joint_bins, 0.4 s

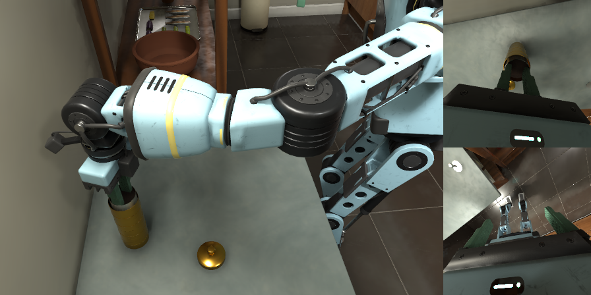R joints 102 30 -72 130 103 -104 102, 284 -95 316, 0 0 -100, 0 -100 0, 110. L joints 89 54 -79 51 84 -87 -4, 533 558 167, 0 0 -100, 0 -100 0, 24. Torso joints 506. Base. Camera 242 900 711, 18 -67 -72, -96 -27 0

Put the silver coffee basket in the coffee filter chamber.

128 128 128 128 128 128 128 255 118 125 129 122 128 138 125 59 128 128 128 128
